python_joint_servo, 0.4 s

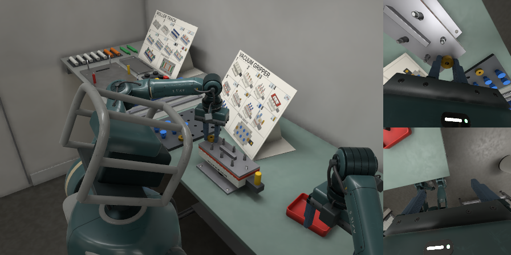R joints 125 58 -88 104 -63 115 -128, 376 -282 200, 0 0 -100, 0 -100 0, 110. L joints 121 49 -110 88 -70 94 68, 492 288 100, 1 0 -100, -53 85 -1, 27. Torso joints 255. Base. Camera -160 -534 821, 48 69 -54, 82 -57 -1
right.servo_j([2.176, 1.021, -1.538, 1.818, -1.097, 2.007, -2.232])
right.gripper.move(0.110)
left.servo_j([2.112, 0.858, -1.918, 1.543, -1.230, 1.649, 1.191])
left.gripper.move(0.027)
torso.move(0.255)
base.move(0.000, 0.000, 0.000)

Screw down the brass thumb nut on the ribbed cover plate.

right.servo_j([2.176, 1.021, -1.539, 1.820, -1.097, 2.007, -2.231])
left.servo_j([2.068, 0.868, -1.853, 1.544, -1.260, 1.676, 0.241])
left.gripper.move(0.022)
